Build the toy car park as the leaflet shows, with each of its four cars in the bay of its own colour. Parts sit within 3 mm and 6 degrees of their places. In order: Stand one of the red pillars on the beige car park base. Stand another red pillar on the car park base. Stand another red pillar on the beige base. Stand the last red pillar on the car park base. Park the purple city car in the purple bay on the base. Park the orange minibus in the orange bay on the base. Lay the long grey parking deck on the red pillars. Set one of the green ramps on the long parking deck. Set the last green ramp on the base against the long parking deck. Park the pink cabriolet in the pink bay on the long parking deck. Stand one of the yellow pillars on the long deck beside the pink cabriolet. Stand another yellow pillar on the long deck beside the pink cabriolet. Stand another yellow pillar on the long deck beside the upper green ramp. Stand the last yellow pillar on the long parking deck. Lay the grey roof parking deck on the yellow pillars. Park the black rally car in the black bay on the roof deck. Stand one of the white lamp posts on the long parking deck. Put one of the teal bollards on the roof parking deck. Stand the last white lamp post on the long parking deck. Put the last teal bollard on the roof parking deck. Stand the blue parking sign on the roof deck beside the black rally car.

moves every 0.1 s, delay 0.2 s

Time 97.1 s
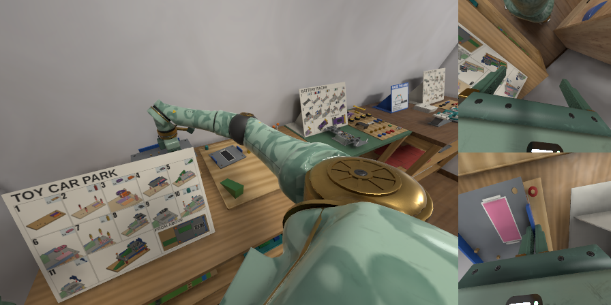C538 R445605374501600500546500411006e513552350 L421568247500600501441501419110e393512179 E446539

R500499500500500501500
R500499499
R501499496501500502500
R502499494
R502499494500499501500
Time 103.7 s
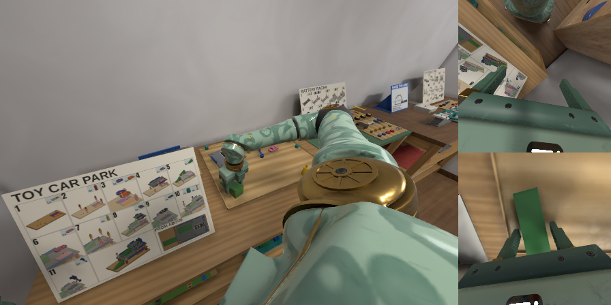C538 R505626355500600499580501561060e573545348 L421568247500600501441501419110e393512179 E446539

R500500500500500500460
R500500500500500500460
R500500499500500500490
R500500499500500500490
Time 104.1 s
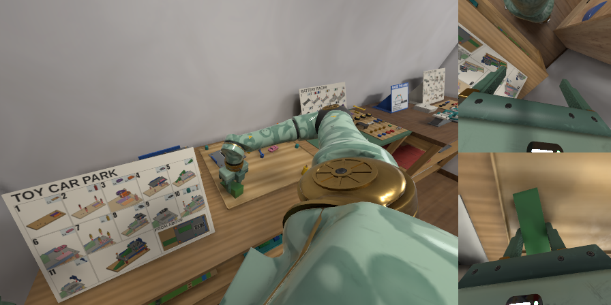C538 R505626355500600499580501561044e573545348 L421568247500600501441501419110e393512179 E446539

R500500500500500500490
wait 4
R501489501
R501479505500499500500
R502472518500493500500
R503470532500487499500
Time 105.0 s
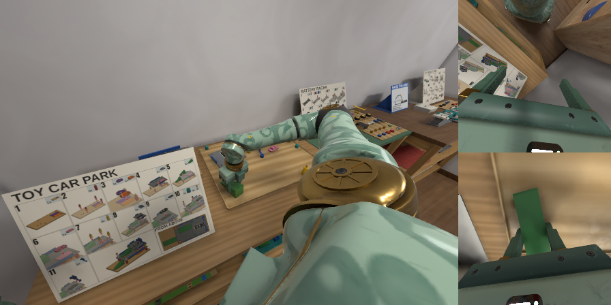C538 R505625355500600499580501561044e573545347 L421568247500600501441501419110e393512179 E446539

R503473543500484499500
R503477549500482500500
R504478552501482500500
R504478552501483500500
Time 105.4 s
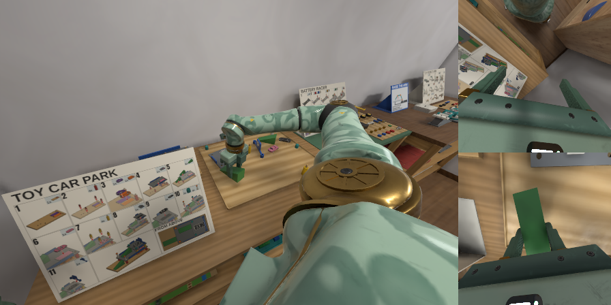C538 R506613368500600499568500573044e574542347 L421568247500600501441501419110e393512179 E446539

R504480549501482500500
R503482545501482499500
R503486535501486499500
R502490523501491500500
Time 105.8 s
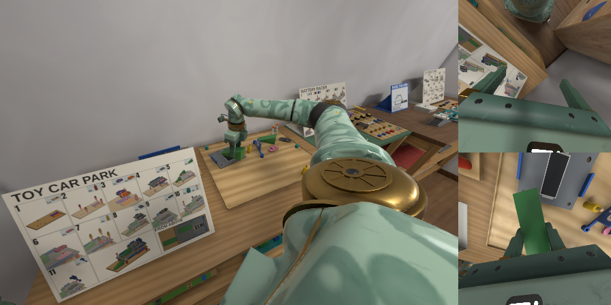C538 R508604390499600499546501589044e568543350 L421568247500600501441501419110e393512179 E446539

R501495511
hold
hold
hold
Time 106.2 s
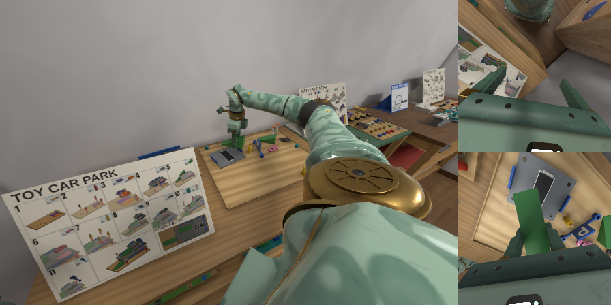C538 R509599401499600500533500594044e563543352 L421568247500600501441501419110e393512179 E446539

hold
B499499507
B496497519
B494494531
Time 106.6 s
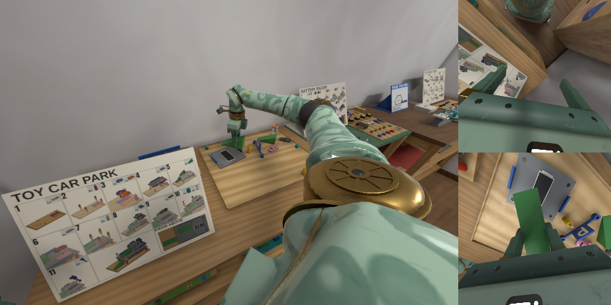C538 R509599401500600500533500594044e563543352 L421568247500600501441501419110e392512179 E446539

B492492543
B490490554
B488488562
B487487569
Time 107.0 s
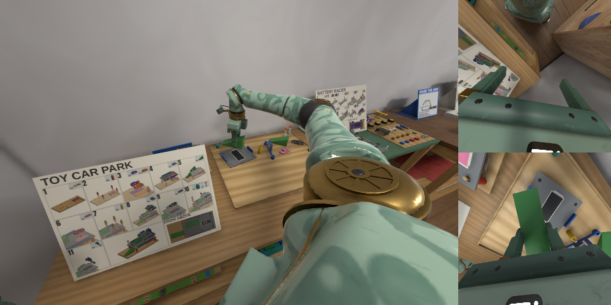C538 R508600401499600500533500594044e565543351 L421568247500600501441501419110e391512182 E446539

B486486574
B486485576
B486485575
B486486571
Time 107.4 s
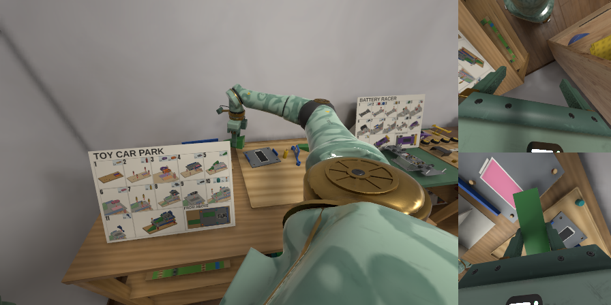C538 R508599401500600500533500594044e566543350 L421568247500600501441501419110e391512183 E446539

B487488566
B489489558
B491491548
B493493538
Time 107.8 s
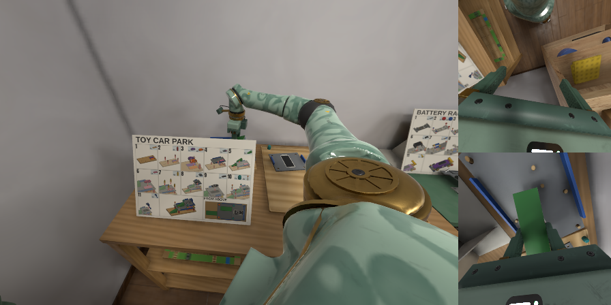C538 R508599401500600500533500594044e565543351 L421568247500600501441501419110e391512182 E446539

B495495525
B498498512
hold
R500499500
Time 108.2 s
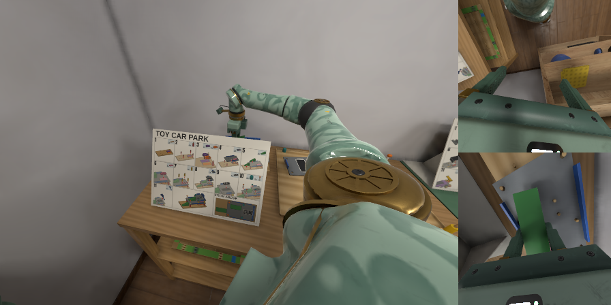C538 R508599401500600500533500594044e563543352 L421568247500600501441501419110e392512180 E446539

hold
hold
hold
hold
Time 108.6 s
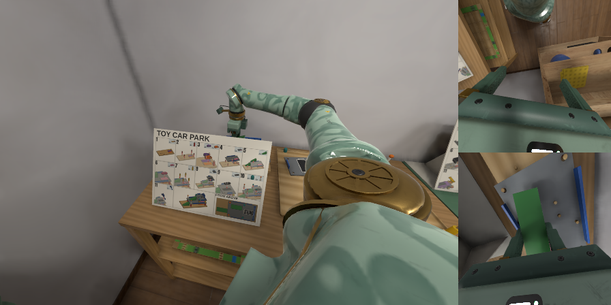C538 R509599401500600500533500594044e563543352 L421568247500600501441501419110e393512179 E446539

R501501509500497500500
R502502519500493500500
R503505529500488500500
R503508533500485500500
R503511525500490499500
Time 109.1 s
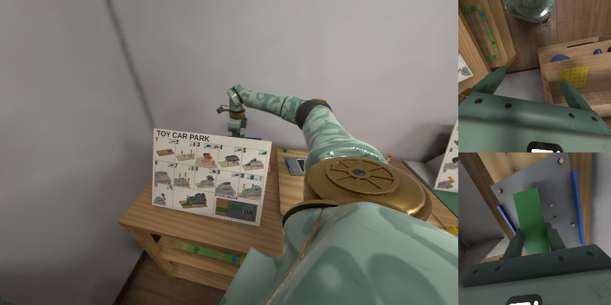C538 R509600405500600500528500596044e560544353 L421568247500600501441501419110e393512179 E446539

R502511515
R501507506501499500500
hold
hold
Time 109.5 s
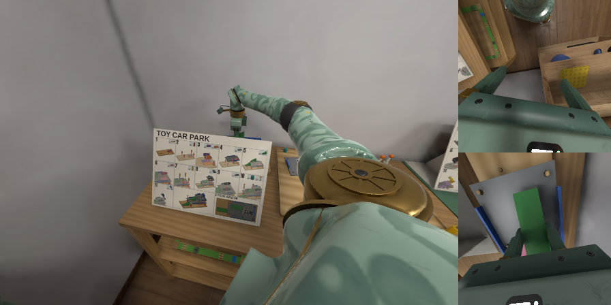C538 R510605415500600499515501599044e550546355 L421568247500600501441501419110e393512179 E446539

R501499500
hold
R500500500
R499501500
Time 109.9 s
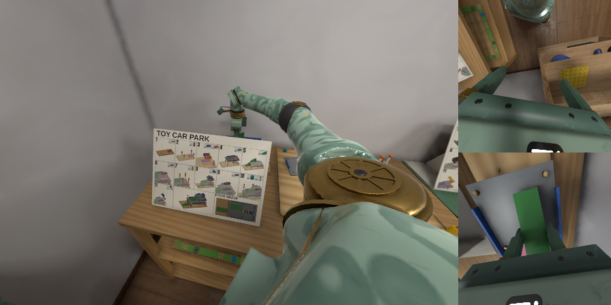C538 R510605416500600500514500599044e549546355 L421568247500600501441501419110e393512179 E446539

R499503500500501501500
R500504500
R500505500501501501500
R500504500
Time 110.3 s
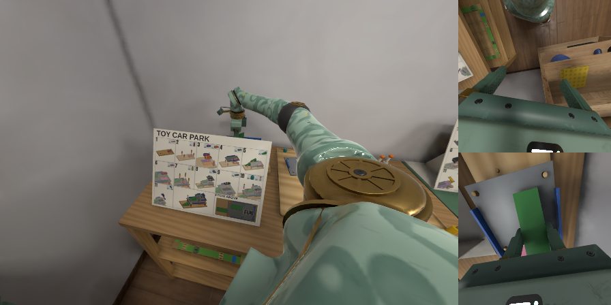C538 R510606416499600500515500599044e549546355 L421568247500600501441501419110e393512179 E446539

R500504500
R500505500
R500504499
R501502499
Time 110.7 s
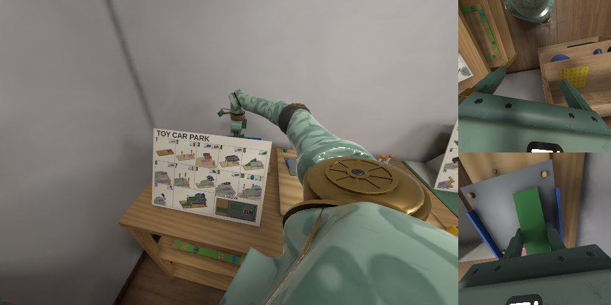C538 R510609416498600501516500599044e549547355 L421568247500600501441501419110e393512179 E446539

R501500500
hold
hold
R500500500500500501510
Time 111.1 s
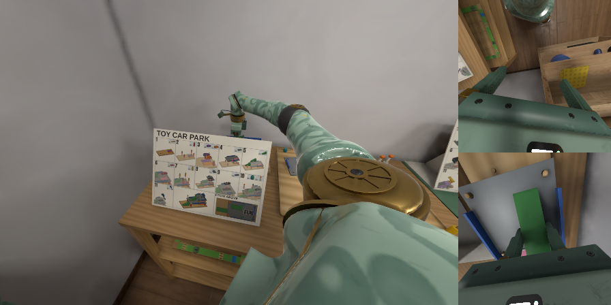C538 R510610416499600501516500599044e549548355 L421568247500600501441501419110e393512179 E446539

R500500500500500501509
hold
hold
hold
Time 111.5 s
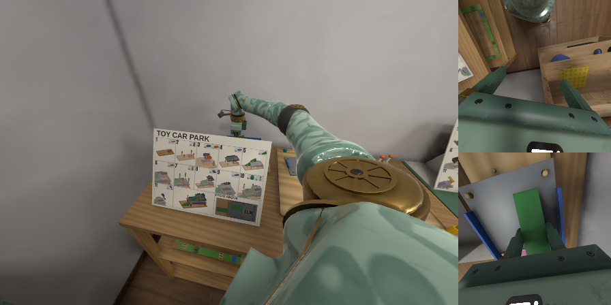C538 R510610416498600500516500599044e549548355 L421568247500600501441501419110e393512179 E446539

hold
R501492499
R501479500
R503470497500504499500
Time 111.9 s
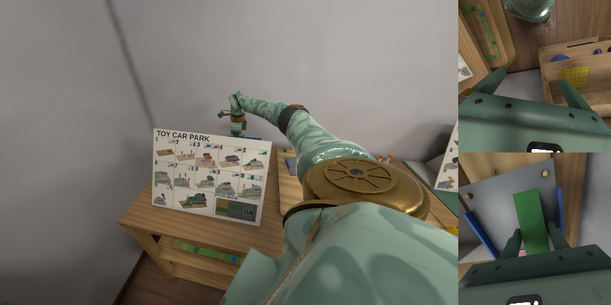C538 R510610416498600500516500599053e549548355 L421568247500600501441501419110e393512179 E446539

R509466493499511499500
R514472489499521498508
R516483487498532497500
R518492486498539497500
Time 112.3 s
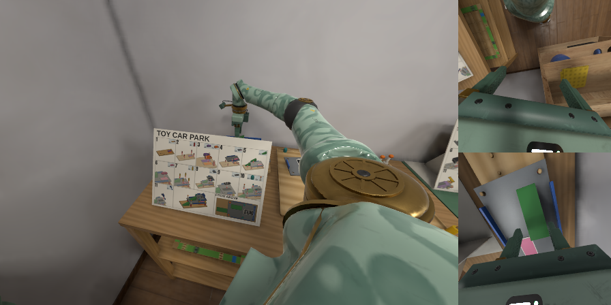C538 R513596414500600500532500595061e555542354 L421568247500600501441501419110e393512179 E446539

R519497485498540497500
R518499485497536497500
R515499488498528497500
R509500493499517498500
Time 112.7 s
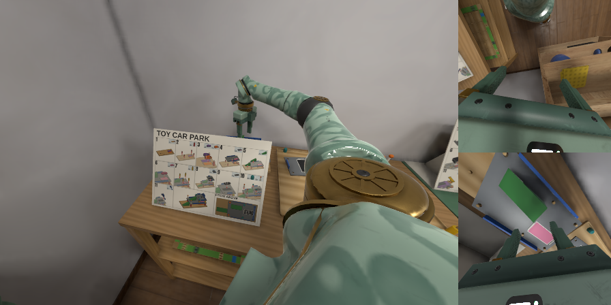C538 R520594408502600496574501567061e561542352 L421568247500600501441501419110e393512179 E446539

R504500497499507499500
hold
hold
hold
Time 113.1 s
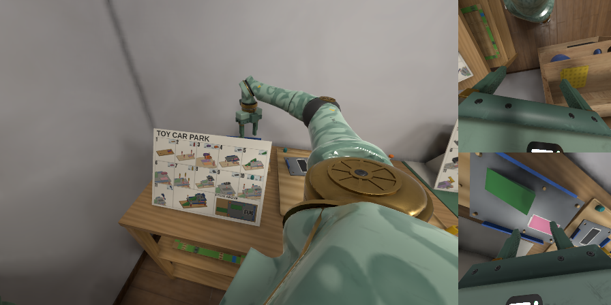C538 R523594406504600493587500549061e565541351 L421568247500600501441501419110e393512179 E446539

B496497492
B490493477
R503500500 B484489462
R503500500500500501500 B478485448
B473482438
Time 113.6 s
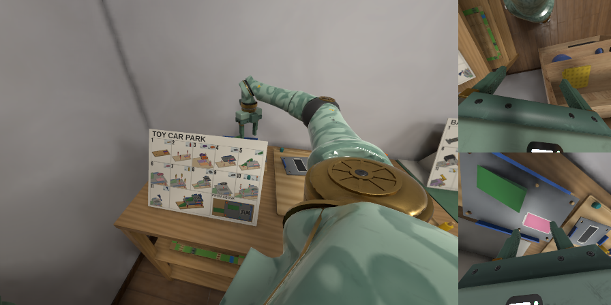C538 R524594406504600493587500550061e566541352 L421568247501600501441501419110e394512179 E446539

B470481432
B469481431
B470481433
B474482439
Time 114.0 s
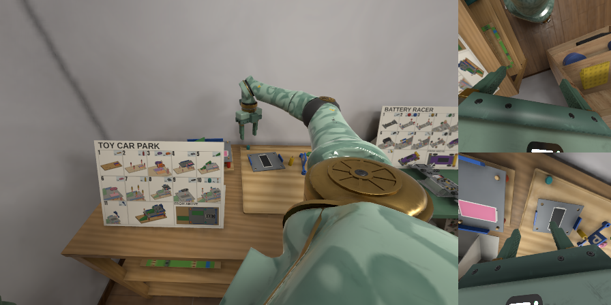C538 R523594406504600493587500550061e565541351 L421568247500600501441501419110e393512179 E446539

B478485449
B484489463
B491493479
hold
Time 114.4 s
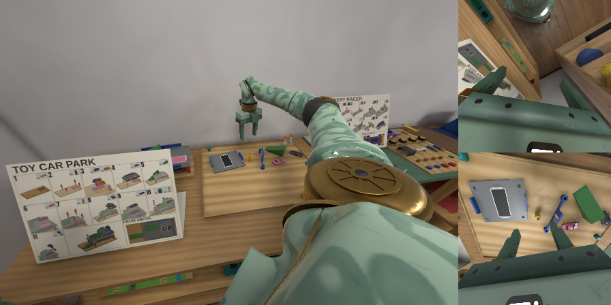C538 R523594406503600493587501550061e564541351 L421568247500600500441500419110e392512179 E446539

hold
hold
hold
hold
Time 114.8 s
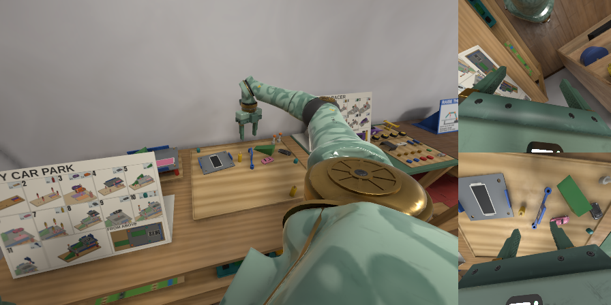C538 R523594406503600493587500550061e565541351 L421568247500600501441501419110e393512179 E446539

hold
hold
R504501498499509500500
R508503497498520500500
